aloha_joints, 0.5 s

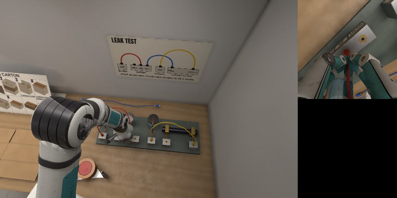R joints -7 39 120 0 15 -2, 509 54 106, 8 1 -100, 99 14 8, 1, tips 0 -9 145, 8 -3 145, 6 6 145, -3 8 144, -9 -3 144. Torso joints 788. Base. Camera 235 -199 1069, 49 19 -85, 37 -93 0
[-0.116, 0.686, 2.103, 0.004, 0.267, -0.026, 0.01, 0.000, -0.009, 0.145, 0.008, -0.003, 0.145, 0.006, 0.006, 0.145, -0.003, 0.008, 0.144, -0.009, -0.003, 0.144, 0.788, 0.000, 0.000, 0.000]

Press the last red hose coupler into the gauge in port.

[-0.116, 0.688, 2.101, 0.001, 0.267, -0.024, 0.07, 0.000, -0.015, 0.147, 0.014, -0.004, 0.146, 0.008, 0.012, 0.146, -0.009, 0.012, 0.146, -0.015, -0.004, 0.146, 0.788, 0.000, 0.000, 0.000]
